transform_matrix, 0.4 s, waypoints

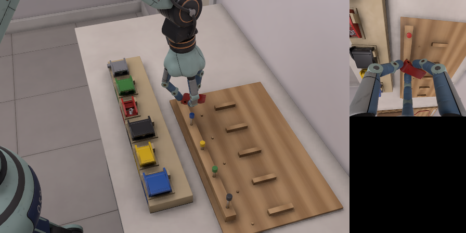R 467 109 111, 9 -6 -99, 92 -39 10, 25, tips 0 -20 146, 18 10 146, -18 11 146. Base. Camera 273 -580 794, 16 67 -73, 97 -23 0
matrix: 0.390 0.917 0.086 0.467 0.921 -0.386 -0.059 0.109 -0.021 0.102 -0.995 0.111; gripper: 0.025; thumb: 0.000 -0.020 0.146; index: 0.018 0.010 0.146; middle: -0.018 0.011 0.146
base: 0.000 0.000 0.000

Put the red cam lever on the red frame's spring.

matrix: 0.741 0.666 0.088 0.412 0.671 -0.728 -0.140 0.140 -0.029 0.163 -0.986 0.111; gripper: 0.010; thumb: 0.000 -0.018 0.145; index: 0.012 0.008 0.144; middle: -0.010 0.009 0.143
